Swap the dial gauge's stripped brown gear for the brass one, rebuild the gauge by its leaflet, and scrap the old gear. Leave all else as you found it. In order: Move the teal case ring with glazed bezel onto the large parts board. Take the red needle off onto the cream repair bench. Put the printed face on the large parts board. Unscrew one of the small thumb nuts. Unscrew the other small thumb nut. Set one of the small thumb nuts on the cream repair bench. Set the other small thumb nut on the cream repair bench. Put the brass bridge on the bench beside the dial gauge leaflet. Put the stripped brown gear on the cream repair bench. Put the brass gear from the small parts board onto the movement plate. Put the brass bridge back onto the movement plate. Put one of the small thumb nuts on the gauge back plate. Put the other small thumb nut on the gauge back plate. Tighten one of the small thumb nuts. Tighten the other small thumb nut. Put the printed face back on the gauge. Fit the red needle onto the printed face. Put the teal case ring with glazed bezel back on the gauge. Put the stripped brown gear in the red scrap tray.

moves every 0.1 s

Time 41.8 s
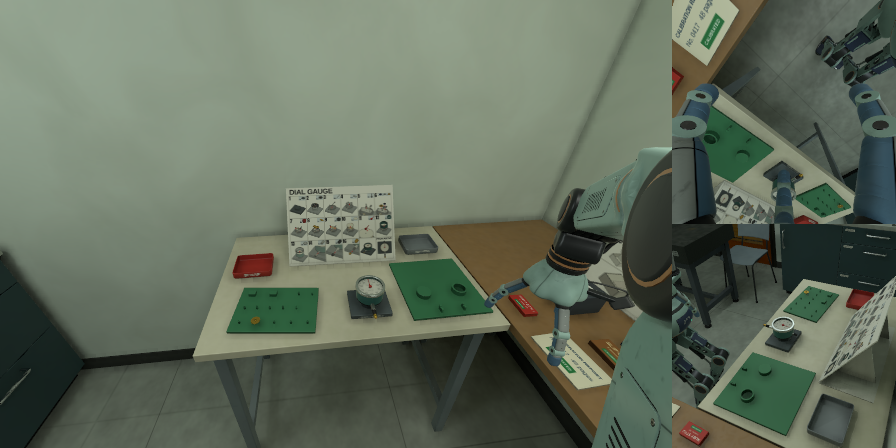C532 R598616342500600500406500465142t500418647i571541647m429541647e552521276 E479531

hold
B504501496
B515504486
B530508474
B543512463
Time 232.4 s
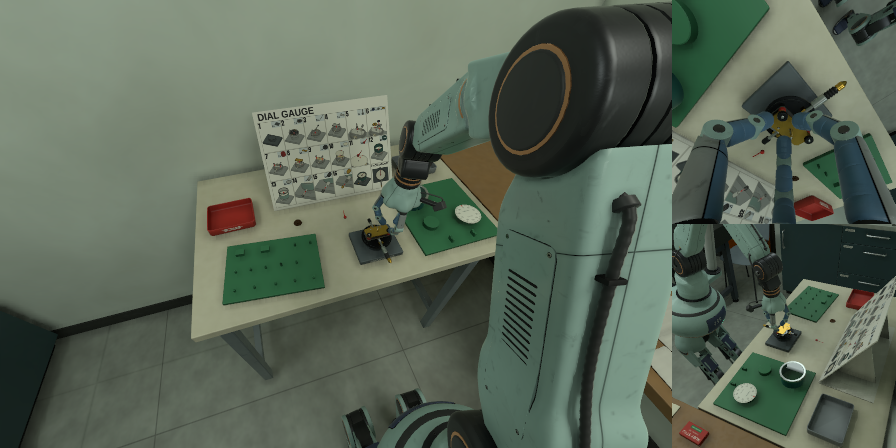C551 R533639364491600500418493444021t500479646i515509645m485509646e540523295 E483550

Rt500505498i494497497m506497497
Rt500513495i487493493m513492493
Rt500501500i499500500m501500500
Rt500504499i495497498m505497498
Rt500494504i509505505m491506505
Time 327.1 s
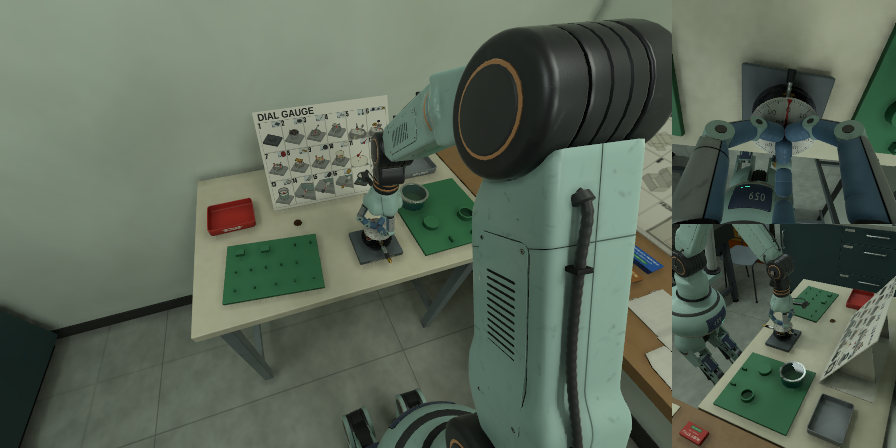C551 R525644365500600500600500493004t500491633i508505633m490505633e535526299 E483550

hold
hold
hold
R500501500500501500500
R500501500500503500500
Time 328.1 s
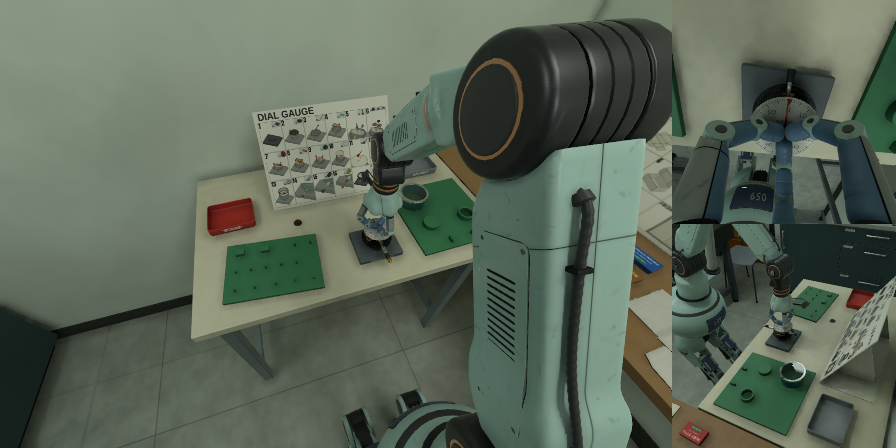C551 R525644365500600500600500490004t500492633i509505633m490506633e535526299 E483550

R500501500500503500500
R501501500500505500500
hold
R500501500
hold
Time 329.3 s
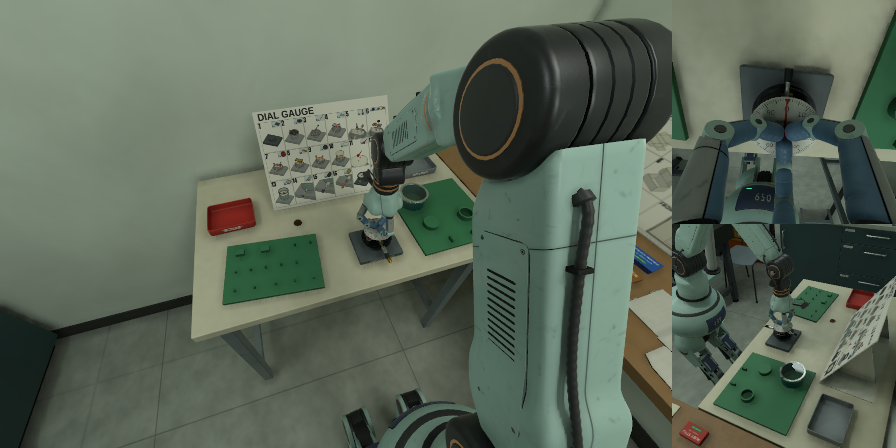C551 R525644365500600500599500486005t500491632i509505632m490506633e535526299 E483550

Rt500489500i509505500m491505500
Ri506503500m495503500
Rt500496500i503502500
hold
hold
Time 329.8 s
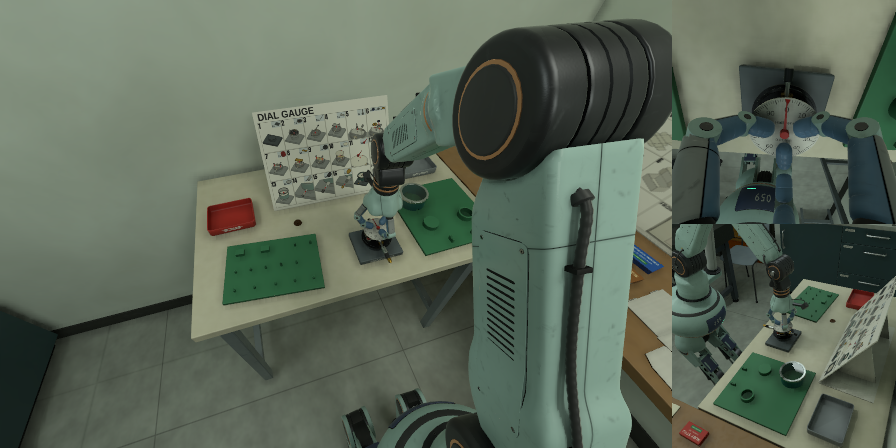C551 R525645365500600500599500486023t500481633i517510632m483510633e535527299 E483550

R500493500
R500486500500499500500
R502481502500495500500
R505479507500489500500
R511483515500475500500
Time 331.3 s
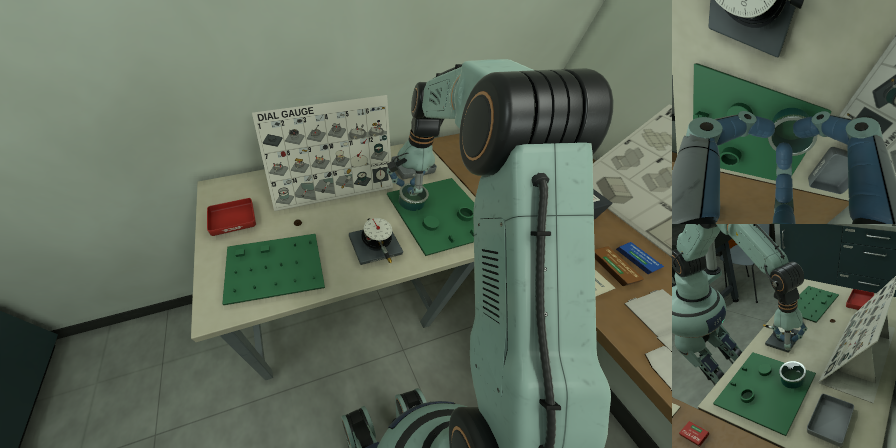C551 R549633396500600499478501598023t500481633i517510632m483510633e545539314 E483550

R521501526501452500500
R521504524501454500500
R519508523501456500500
R513513517500468500500
R508516510500481500500
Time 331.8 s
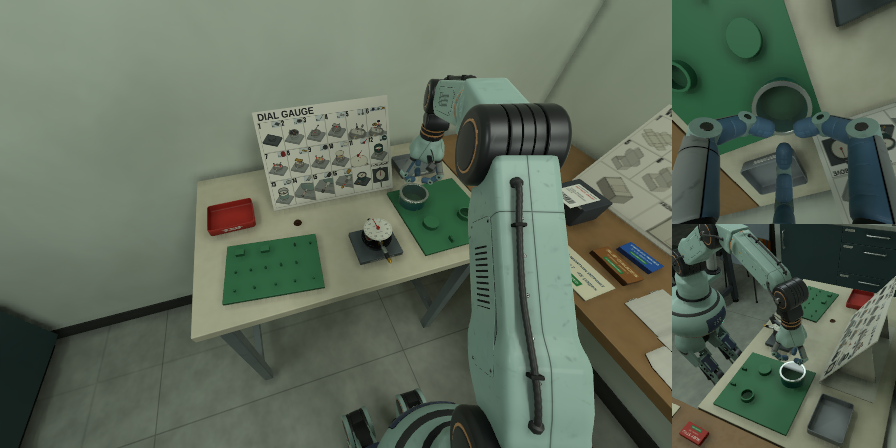C551 R559638407500600499418500557023t500481633i517510632m483510633e550552323 E483550

R503517504501492500500
R501516501501498500500
R500510500
hold
hold
hold
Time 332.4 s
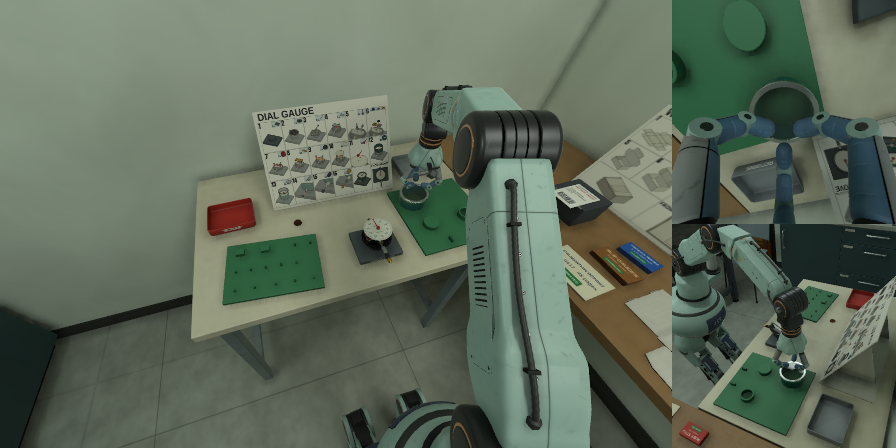C551 R559643408500600500416500554023t500481633i517510632m483510633e551555325 E483550

Rt500498502i502501502m498501502
Rt500485511i514508511m487507511
Rt500465516i533519517m467519516
Rt500447511i546526511m454526511
Rt500456503i540523502m460523502
Rt500473497
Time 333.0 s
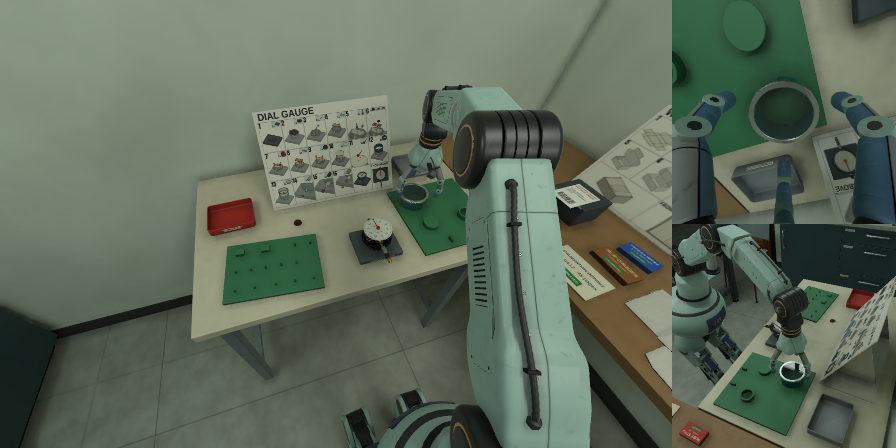C551 R559643408500600500416500554127t500428649i562536649m438536649e551555325 E483550

hold
hold
hold
R500502500500501500500t500513500i490494500m510494500
R500506499
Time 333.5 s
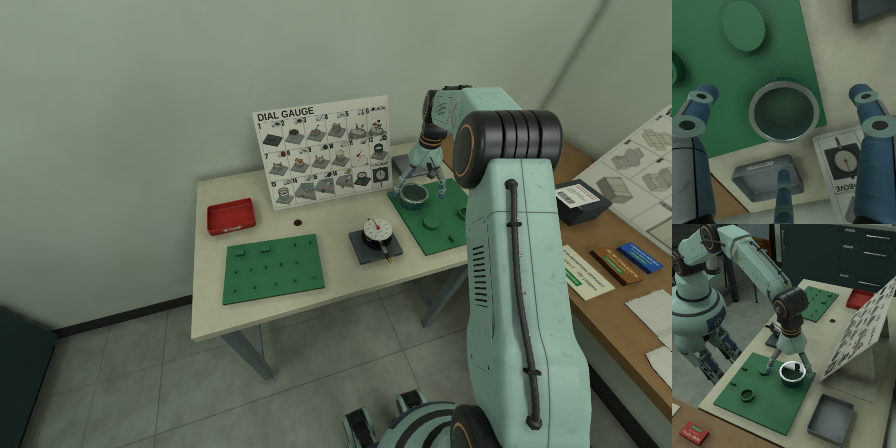C551 R559643408500600500416500554141t500421647i568539647m432539647e551555325 E483550

R500512499500503500500t500511499i491495499m509495499
R501518500500504500500t500506499i493496499
R500522501t500505500i497498500m504498500
R500522500t500499500m502499500
R500517499t500501501i491495501m511494501
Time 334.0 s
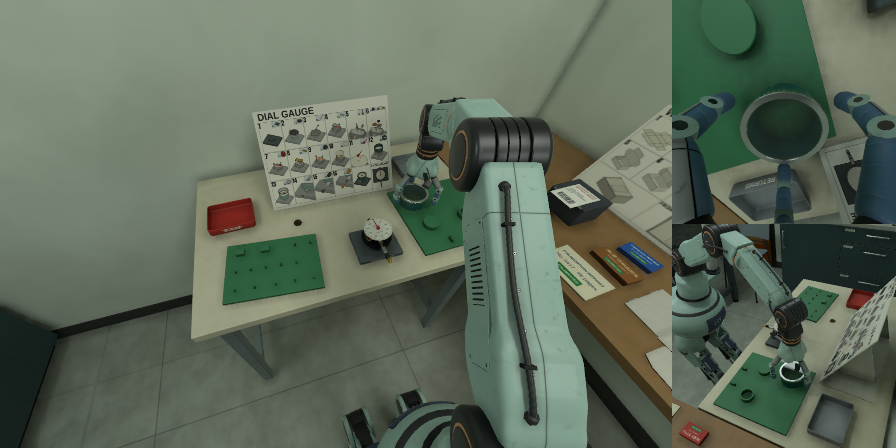C551 R559653408500600500418500557116t500434647i557533647m442533647e551559327 E483550

R500509499t500501500i498499500m502499500
R500503500t500507501i492495501m508495501
Rt500501499i503502499m497502499
hold
R500500500
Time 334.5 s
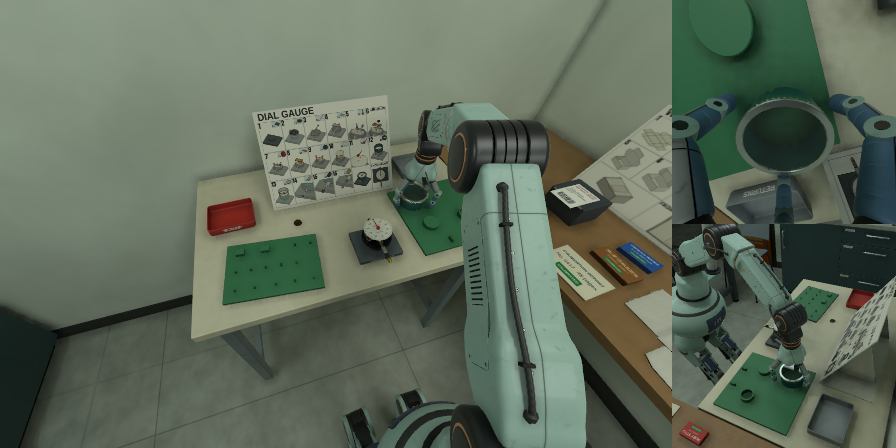C551 R560656408500600500418500557108t500437646i554531647m447531647e551559328 E483550

Rt500505500i496498500m504497500
Rt500506500i495497500m505497500
Rt500506500m505497500
Ri496497500m505497500
Ri496497500m505497500
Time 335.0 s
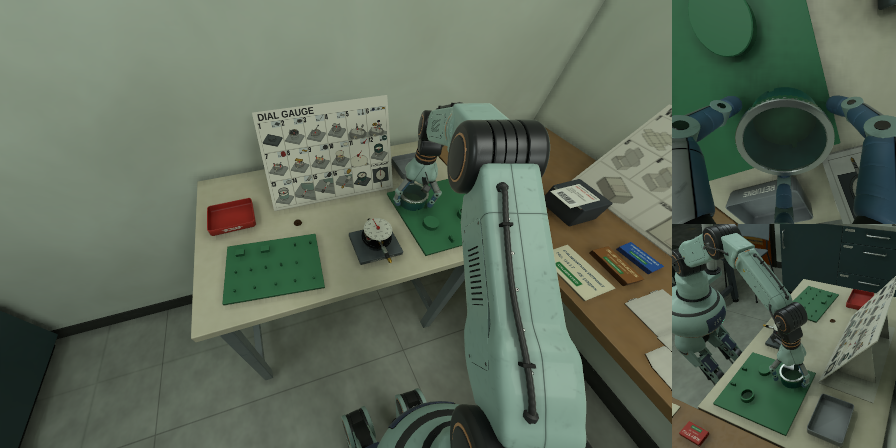C551 R560656408500600500418500557098t500443646i550529647m451528646e551559328 E483550

Rt500501500i495497500m505497500
Rt500503500i495498500m505497500
Rt500504500i495498500m505497500
Rt500504500i496497500m501500500
Rt500504500i496497500
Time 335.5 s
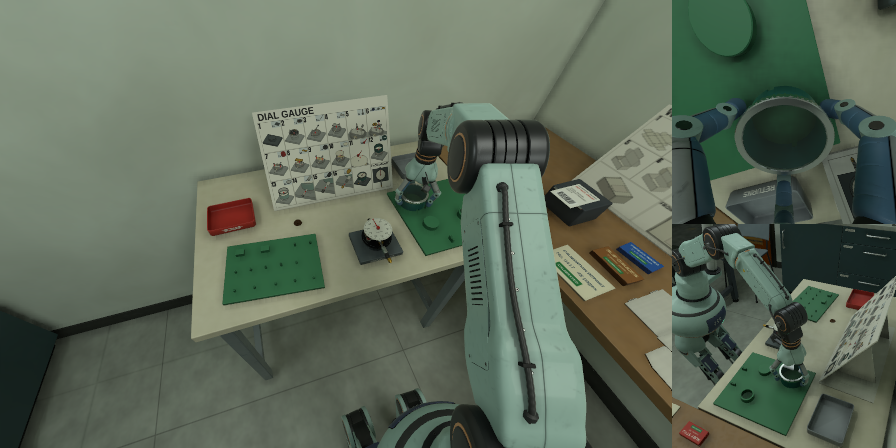C551 R559656408500600500418500557086t500447646i543525647m457525646e551559328 E483550

Rt500505500i500500501m499501500
Rt500505500i501501500
Rt500501500i498499499m502499500
Rt500511499i483490497m516490498
Rt500523496i469482491m531482492
Rt500532492i462478485m539477485
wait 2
R500499500
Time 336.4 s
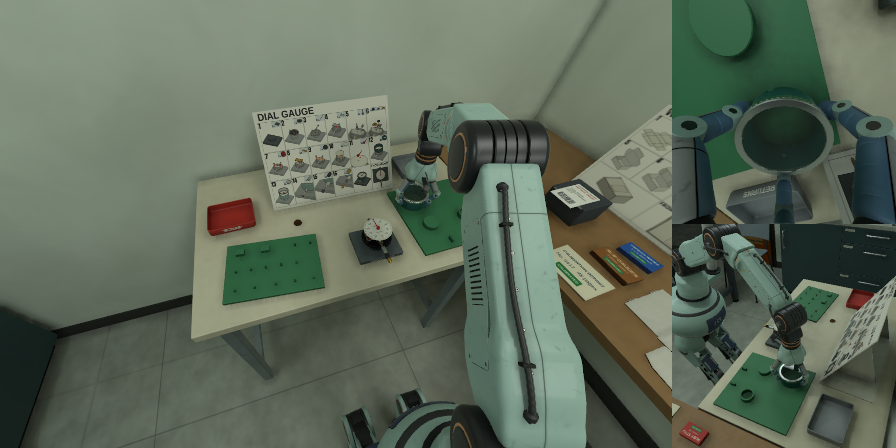C551 R560656407500600500418500557079t500453646i540524646m459524646e551559328 E483550

R500494500
R500488500
R500486500
R500487500
R500491500
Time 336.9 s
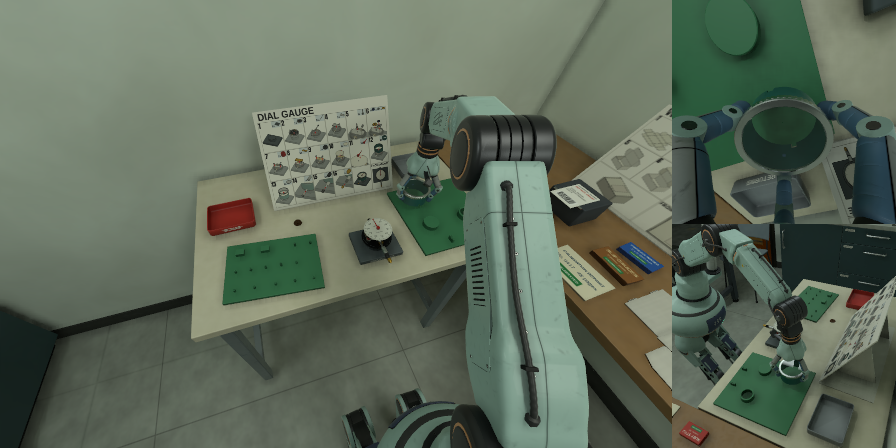C551 R559650408500600500418499557079t500453646i540524646m459524646e551557326 E483550

hold
hold
hold
R500495500
R500488500
R500478501
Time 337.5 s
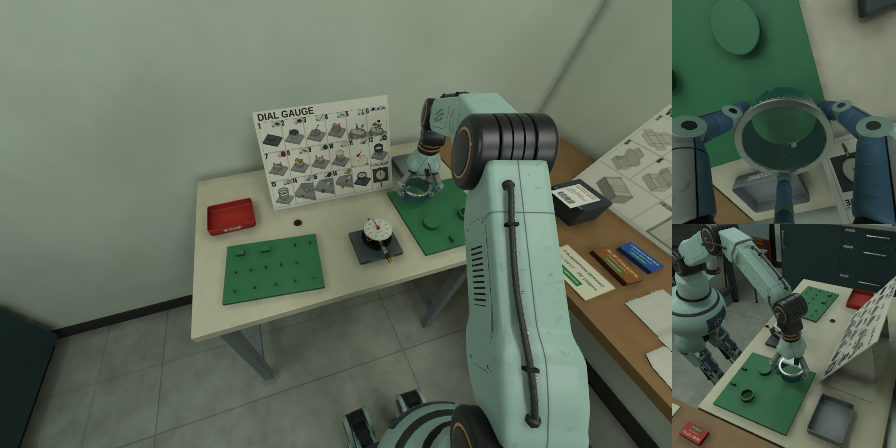C551 R559647408500600500418500557079t500453646i540524646m459524646e551556326 E483550

R500471500
R495469494
R489471486
R479479474
R471488464499499500500
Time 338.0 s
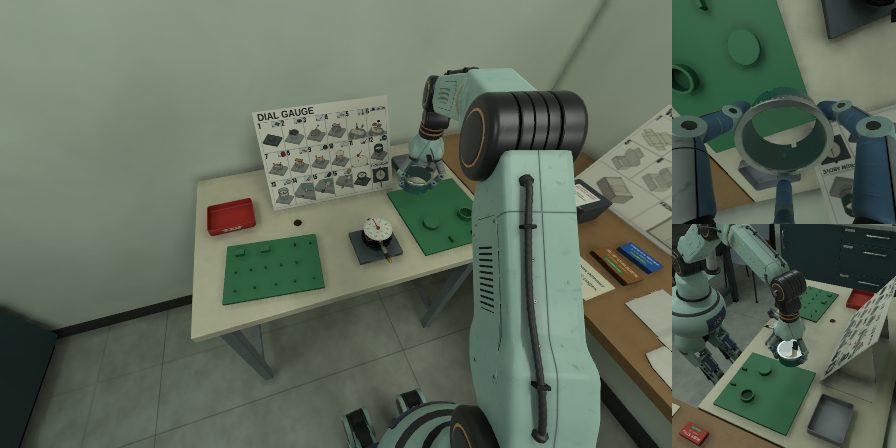C551 R554633402500600501418499557079t500453646i540524646m459524646e548545318 E483550

R465494457
R463498455500499500500
R462499454
R463499455
R467500460499499501500
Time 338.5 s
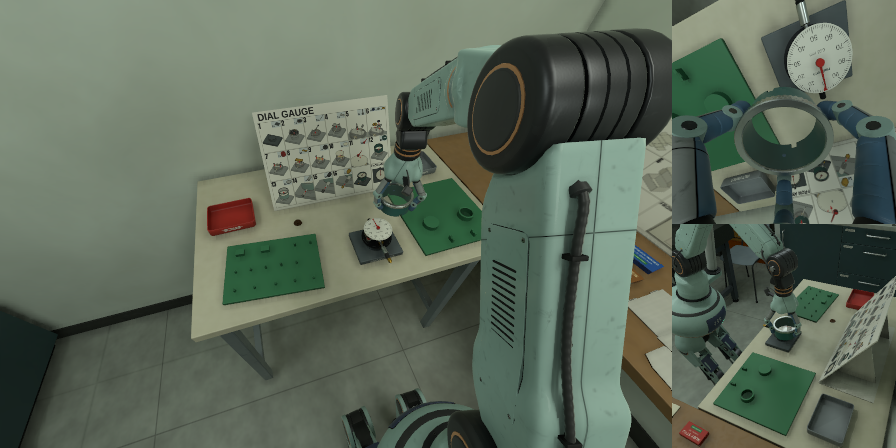C551 R535631378500600501417499556079t500453646i540524646m459524646e539527301 E483550

R472501466
R479502474499499500500
R486503482i463477485m537476485
R493505491
R497507497
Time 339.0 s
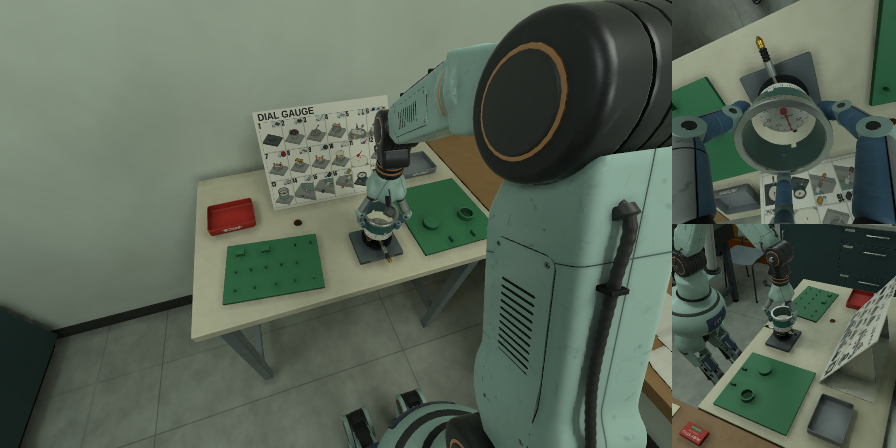C551 R525633365500600501416500555079t500452646i540523646m458524646e536523293 E483550

hold
hold
hold
hold
R501504500500499501500
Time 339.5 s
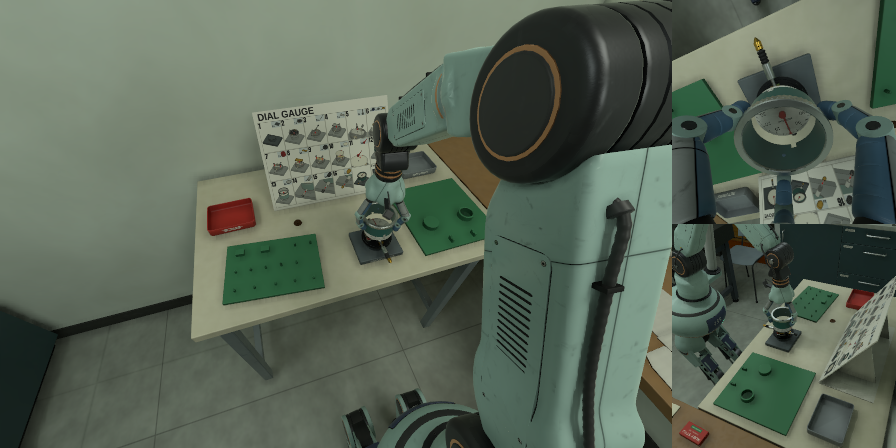C551 R524634365500600500416499555079t500452646i540523646m458524646e536523294 E483550

R502508499501498501500
R502513499
R501516499
R500516500
R500513500
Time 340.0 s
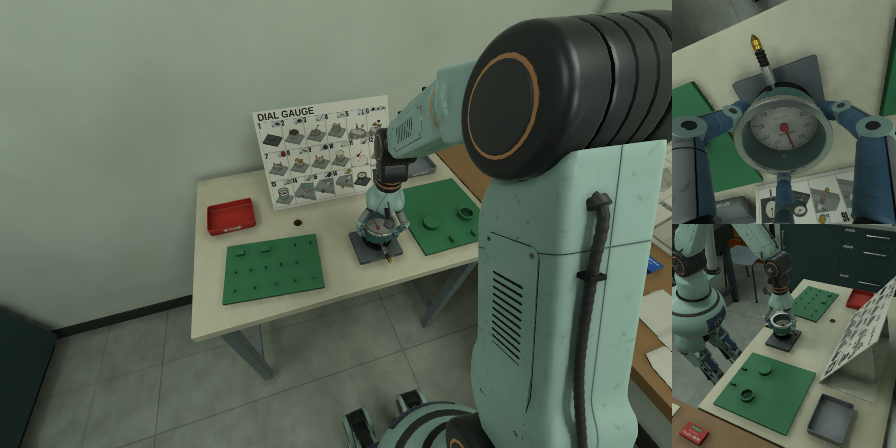C551 R525642365499600501416498554079t500452646i540523646m458524646e536525296 E483550

R500507500
hold
hold
hold
R500502500
R500504500500500501500i464477486
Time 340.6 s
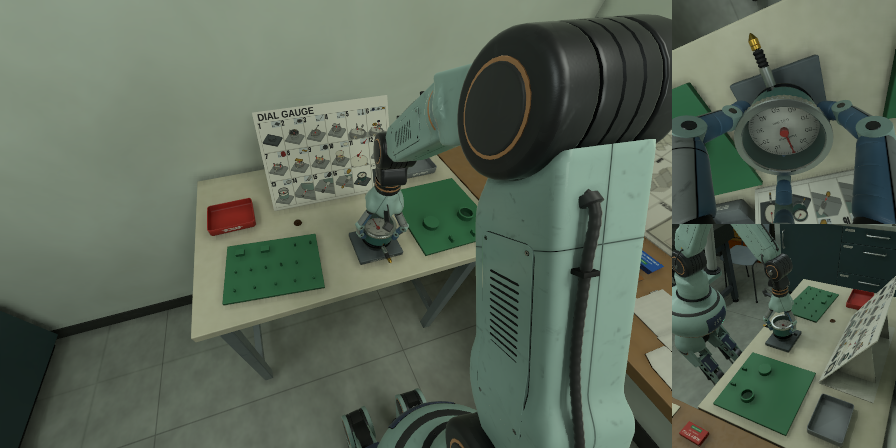C551 R525644365499600501416498553079t500452646i540523646m458524646e536526298 E483550

R500505500
R500505499
R500506499
R500506500
R500505500
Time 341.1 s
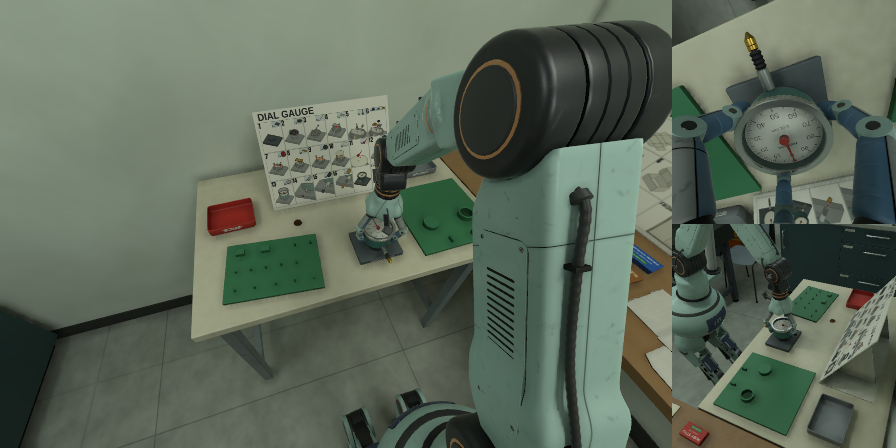C551 R525647365498600501416498553079t500452646i540523646m458524646e536527299 E483550

R500505500
hold
hold
R500501500
R500498500
R500497500
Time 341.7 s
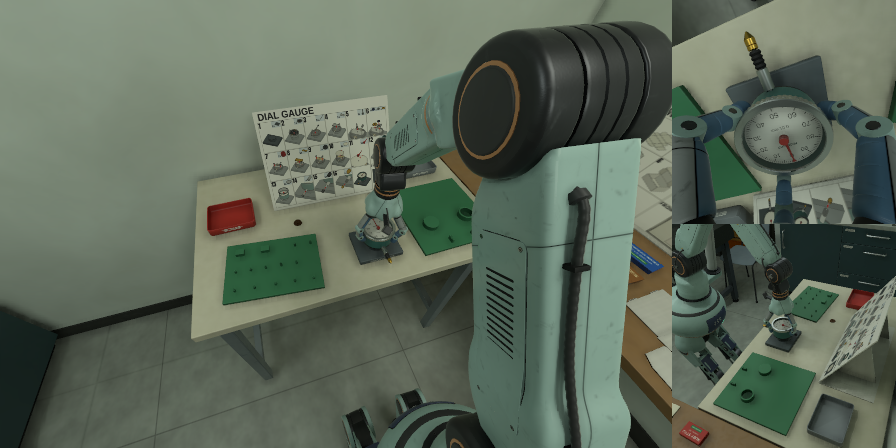C551 R525647365498600501416498553079t500453646i540523646m458524646e536527299 E483550

R500496500500500500500
R500496500
hold
hold
hold
R500500500
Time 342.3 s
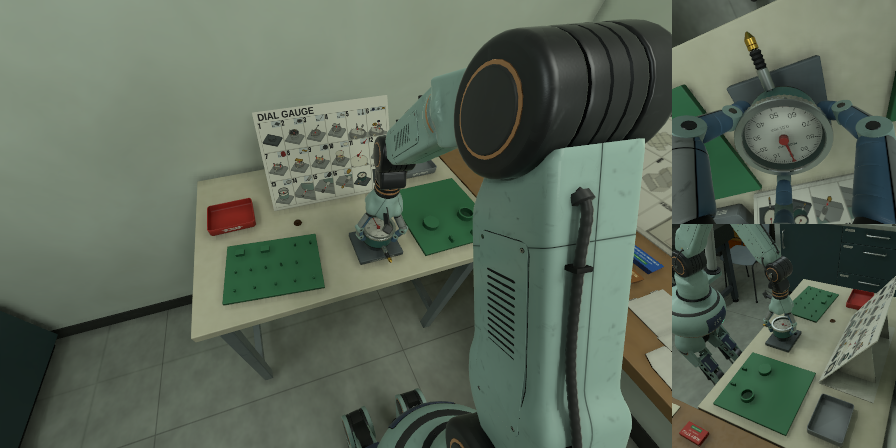C551 R525646365498600501416498554079t500453646i540523646m458524646e536527299 E483550

hold
R500501500
R500501500
hold
Rt500523495i472482491m529481491
Rt500508499i490493499m510493499
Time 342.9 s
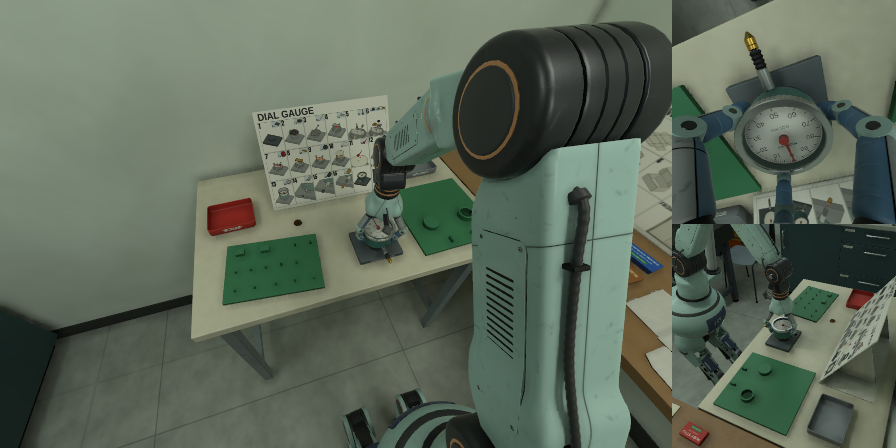C551 R525647365498600501416498554079t500452646i541523646m458524646e536527299 E483550

Rt500499500i501500500m499500500
Rt500497500i502501500m497501500
R501500499t500496500i504502500m496502500
Rt500484500i515509500m486508500
Rt500486500m488507500
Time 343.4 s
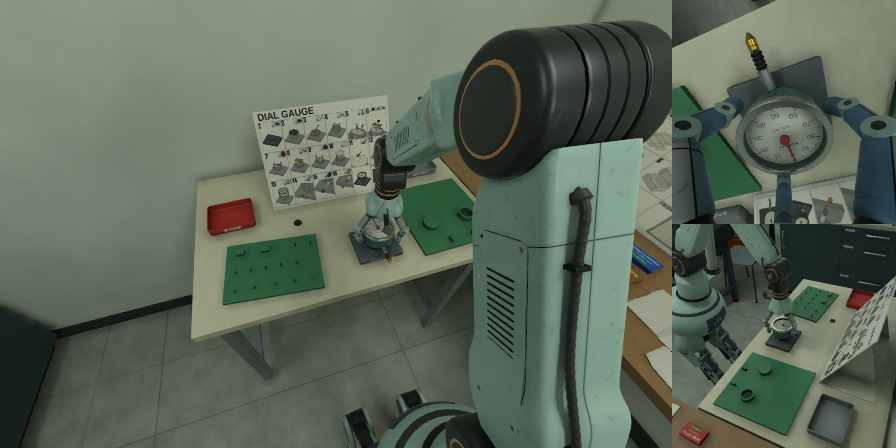C551 R525647364498600501416498553103t500440647i551529647m448530647e536527299 E483550

Rt500492500i509505499m493505499
Ri502501499
hold
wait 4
R500492500
R499484500
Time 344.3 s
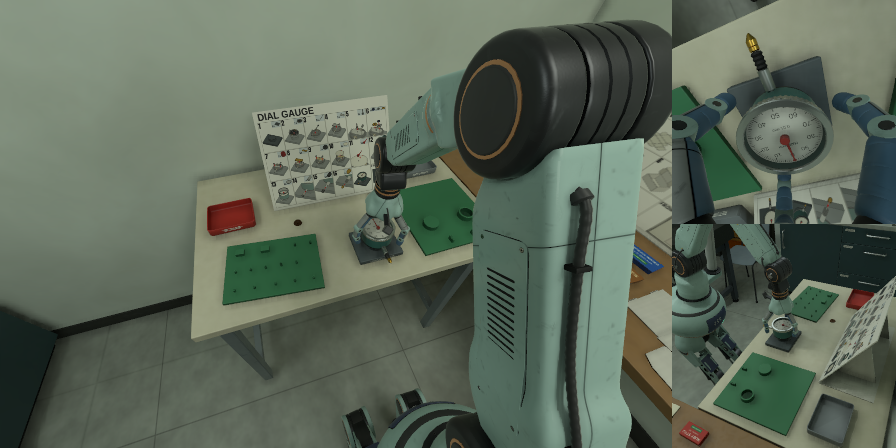C551 R525646364498600501416498553112t500436646i556532646m445533646e536526298 E483550

R495476501500498500500
R487472504500495500500
R471477511500489500500
R455487517500484500500
R444495521500480499500
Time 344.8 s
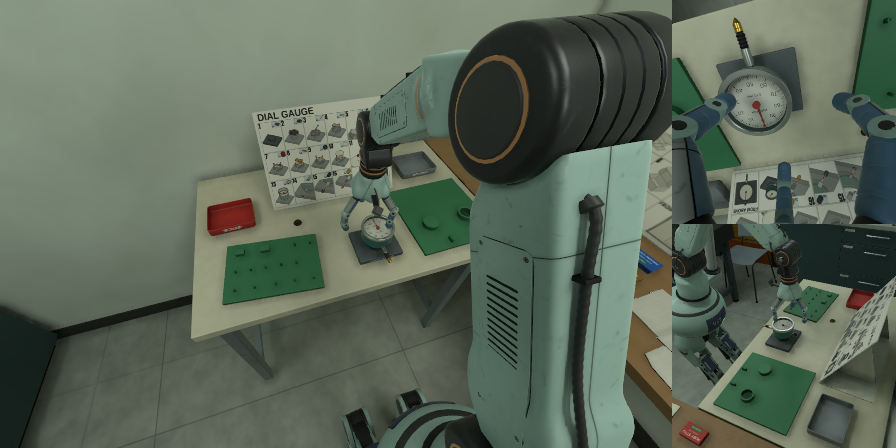C551 R513634369498600501408498540112t500436646i556532646m445533646e532526297 E483550

R442499522500479499500
R441500521500478500500
R439501521500478500500
R440503521500478500500
R441506521500479501500
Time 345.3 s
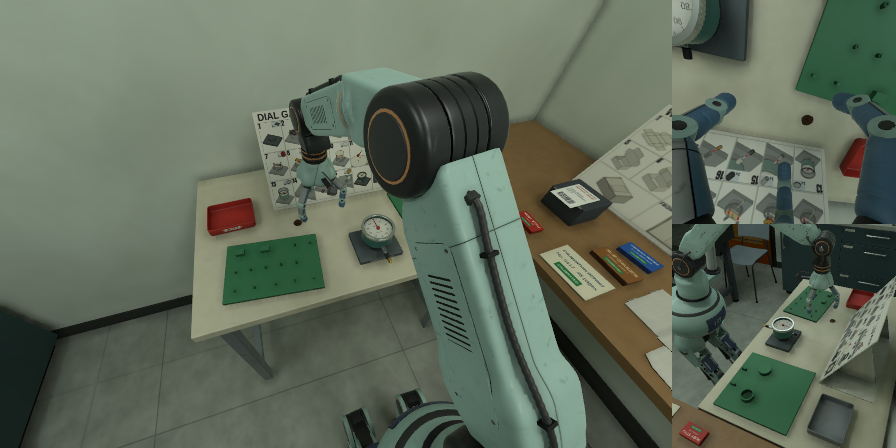C551 R481634381501600500400501500112t500436646i556532646m445533646e517540308 E483550

R453516517500483501500
R469526512501488501500
R484530507501494501500
R495530503
R500526501
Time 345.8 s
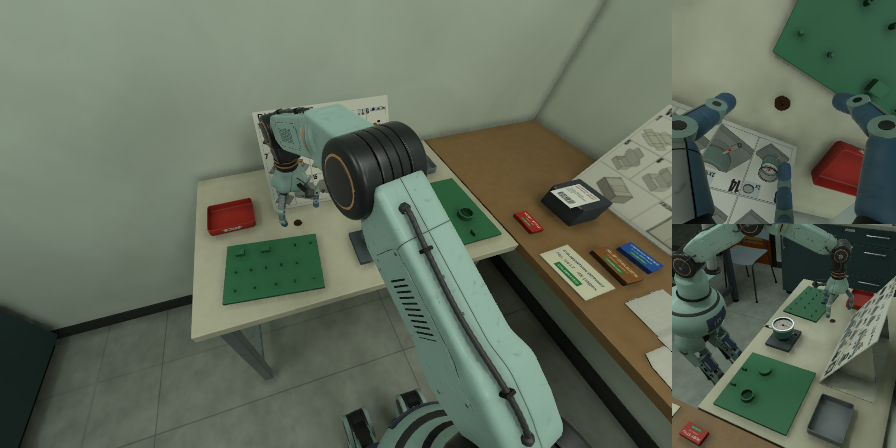C551 R465647386500600499402500480112t500436646i556532646m445533646e507556316 E483550

R501519501
R501511500
hold
hold
hold
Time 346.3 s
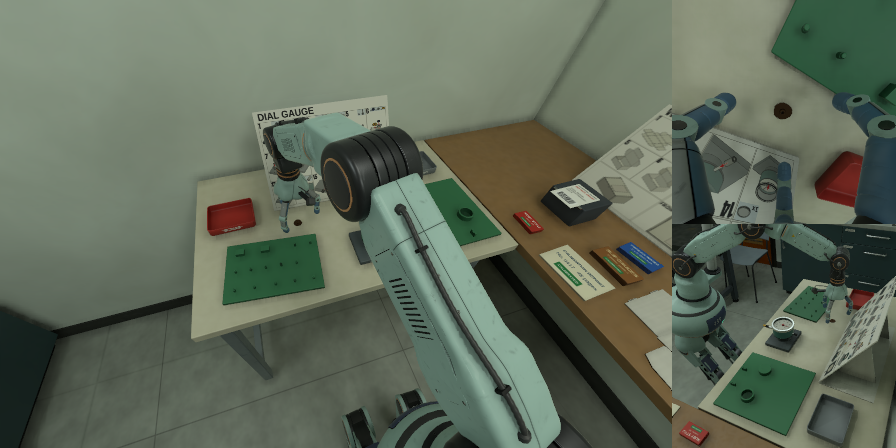C551 R465652386500600500402500481112t500436646i556532646m445533646e507558317 E483550

hold
Rt500497501i502501501m498501501
Rt500491501i507504501m493504501
Rt500487501i512507501m488506501
Rt500489500i512507500m488507500
Rt500493499
Rt500495499
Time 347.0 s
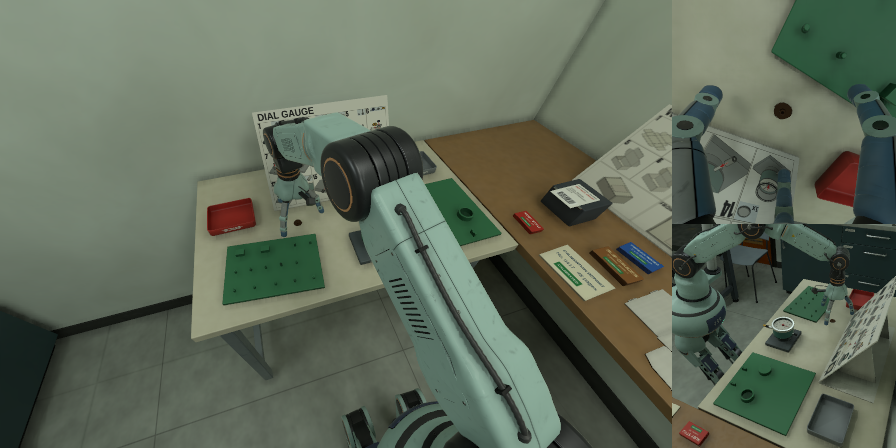C551 R465652386500600500402500481142t500421647i570540647m430541647e507557317 E483550

Rm499500500
hold
Rt500506500i495497500m505497500
R500501500t500513500i490494500m510494500
R500503500t500512500i491495500m510494500
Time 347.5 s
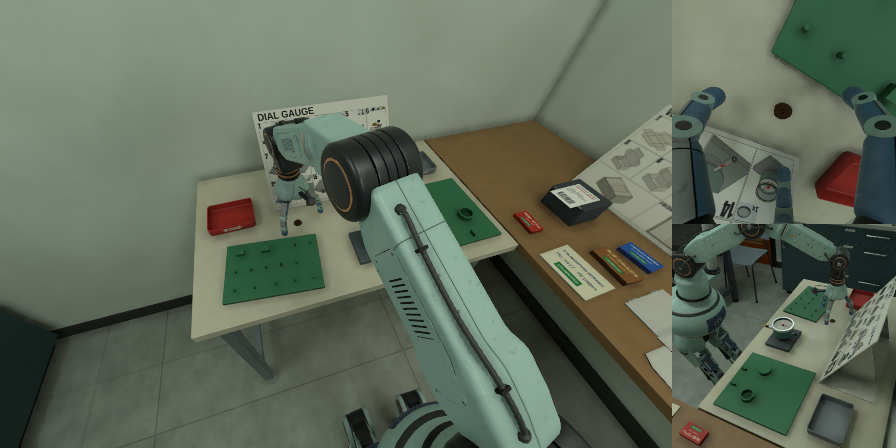C551 R465652386500600500402500481129t500428647i563536647m437536647e507558317 E483550

R500504500t500509499i491495499m509495499
R500504500t500506500i491495500m509495500
R501504500t500505500i491495500m510494500
R501504500t500505500i490495500m510494500
R500503500t500506500i491495500m510494500
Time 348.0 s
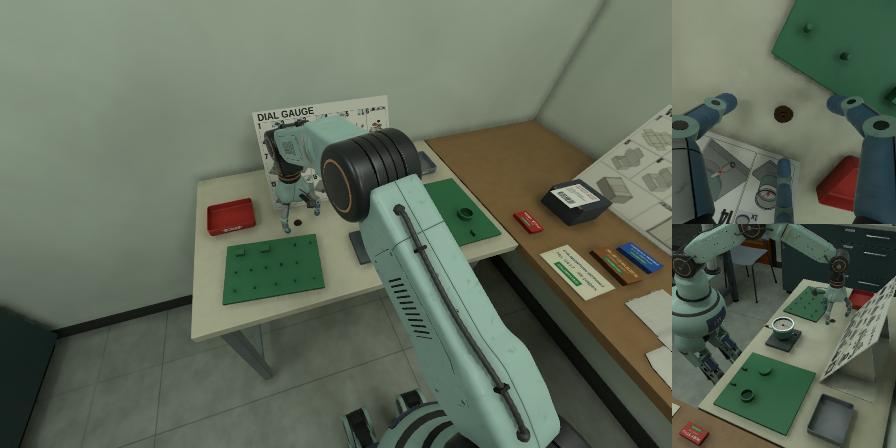C551 R466654386500600500402500481100t500438647i549529647m452528647e506558317 E483550

R500503500t500507500i491495500m510494500
R500503500t500508500i491494500m510494498
R501504500t500509500i490494496m510494494
R500504500t500509500i490494492m510494490
R500504500t500508500i489494487m511494488
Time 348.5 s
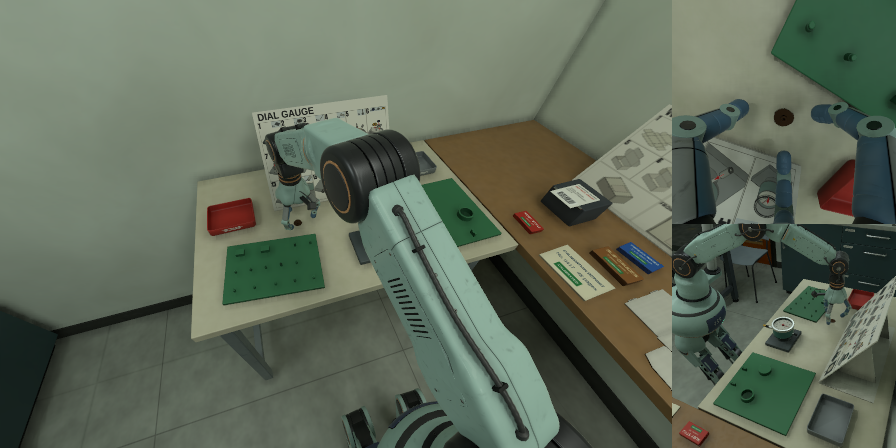C551 R466656386500600500402500481066t500451647i533519641m468518639e506559318 E483550

R500503500t500512494i490494490m510494492
R501503500t500512490i491495494m509495496
R500503500t500512488i491495498m508495499
R500504500t500511492i494497499m505497500
R500504500t500508496i495497500m505497500
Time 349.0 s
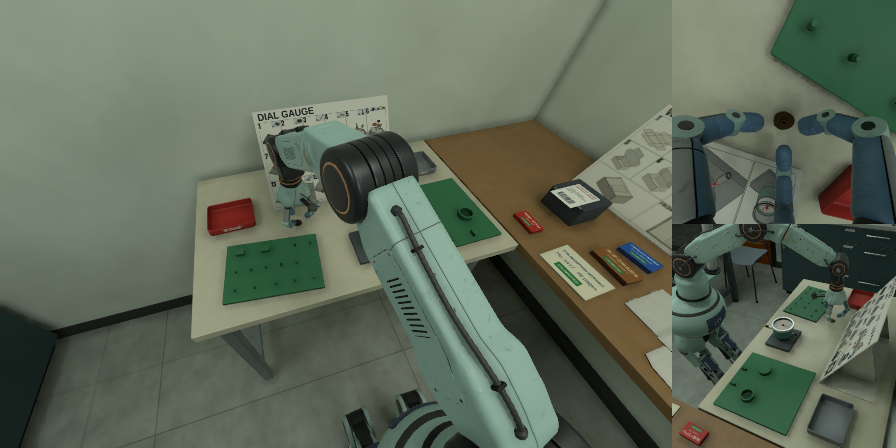C551 R466658386500600500402500481034t500471634i520512633m480511633e506560318 E483550

R500504500t500507499i496498500
R500503499t500506499
R500503499t500503499i499499499m501500499
Rt500505498i495497497m506497497
Rt500504500i499500500m500500499
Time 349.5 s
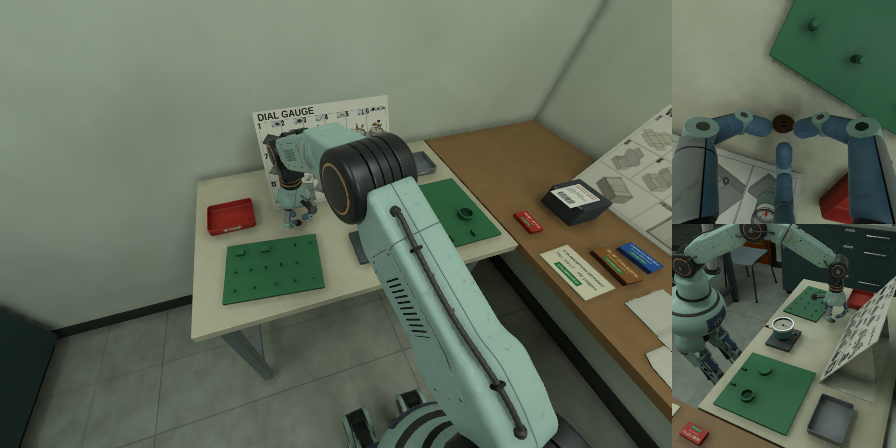C551 R466660386500600500402500481021t500479632i515509631m486508631e506561318 E483550

Rt500503499i496498498m504498498
Rt500503501i500500501m499500501
Rt500503499i496497498m505497498
Rt500502501i501500502m499501502
hold
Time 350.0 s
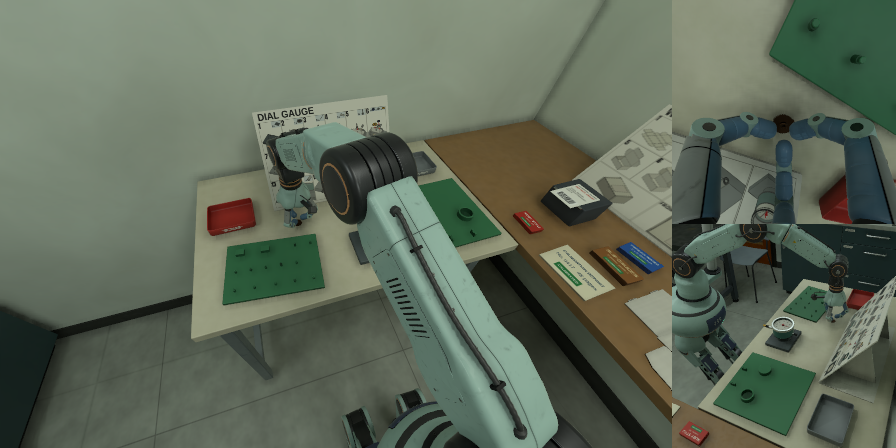C551 R466660386500600500402500481016t500483632i514508632m487508632e506561318 E483550

R501503500t500500501
R501506500i501501500
R500507501m499500500
R500505501
R500502500
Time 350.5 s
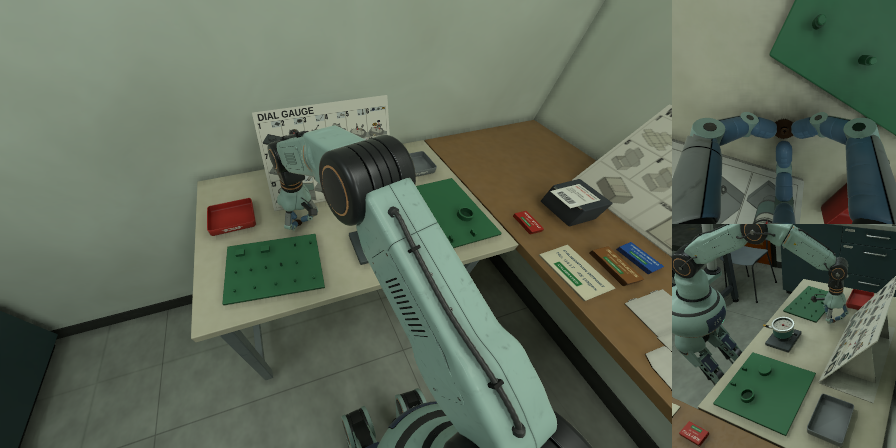C551 R466662386500600500402500481019t500483633i515509632m485509633e506562319 E483550

hold
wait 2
R500502500
R500504500t500505500i496497500m504498500
hold
Rt500505500i496497500m504497500
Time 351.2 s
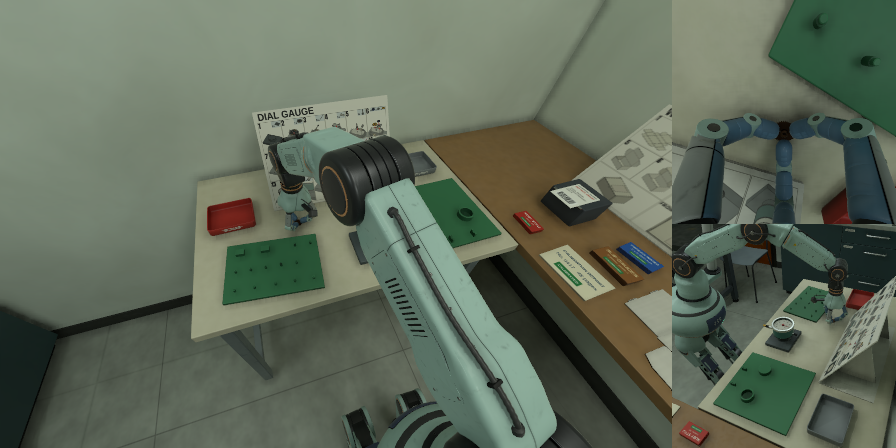C551 R466663386500600500402500481012t500486633i513507633m487507633e506562319 E483550

Rt500505500i496498500m505497500
Rt500505500i496498500
Rt500505500i495498500m505498500
Rt500505500i495498500m505497500
Rt500501499i498499498m503498498
